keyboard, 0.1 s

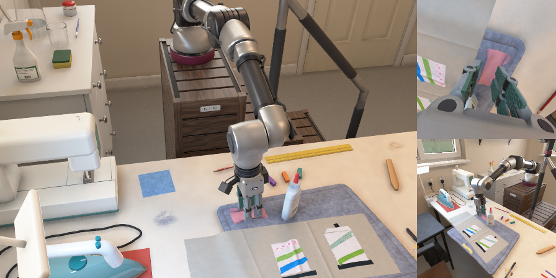R 129 853 757, 12 99 3, -27 1 96, 32. Camera 911, 1 63 78, 100 -2 0

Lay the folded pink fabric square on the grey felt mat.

> a5 r18 w1 z25
